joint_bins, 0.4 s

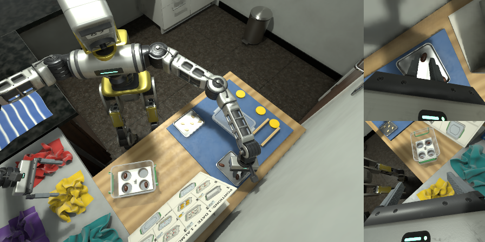R joints 103 55 -103 75 -39 76 -76, 510 -226 199, -1 71 -71, 100 1 0, 110. L joints 82 52 -88 41 -84 70 -23, 578 507 46, 26 -5 -97, -19 -98 0, 26. Torso joints 392. Base. Camera 725 230 960, -45 6 -89, 15 99 -1

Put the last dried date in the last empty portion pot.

128 128 128 128 128 128 128 255 121 125 129 124 130 122 125 59 128 128 128 128
